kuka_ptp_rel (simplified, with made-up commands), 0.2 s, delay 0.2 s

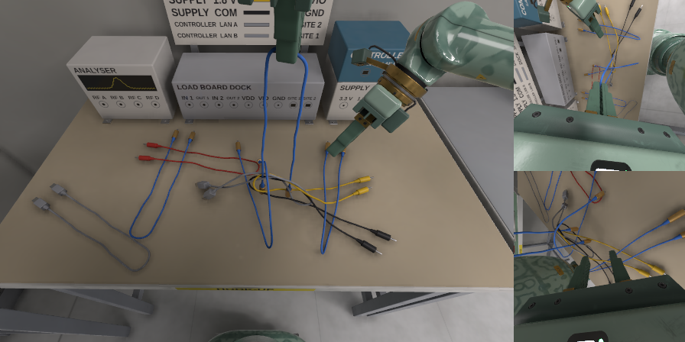R joints 96 52 -88 103 144 -87 25, 455 -154 141, -19 53 -83, 69 -53 -50, 36. L joints 137 11 -86 98 149 -109 18, 392 -32 357, 26 -8 -96, -92 29 -27, 2. Torso joints 304. Base. Head 0 54. Camera 154 -1 471, 59 0 -80, 0 -100 0

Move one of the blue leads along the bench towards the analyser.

R: PTP_REL {A1 -2.86, A2 -6.94, A3 2.75, A4 -6.33, A5 7.62, A6 -9.92, A7 0.61}
L: PTP_REL {A1 -0.25, A2 -0.07, A3 -0.08, A4 0.10, A5 -0.28, A6 0.17, A7 0.03}
L: GRIP(0.3)
SET_torso({t1 1.7})
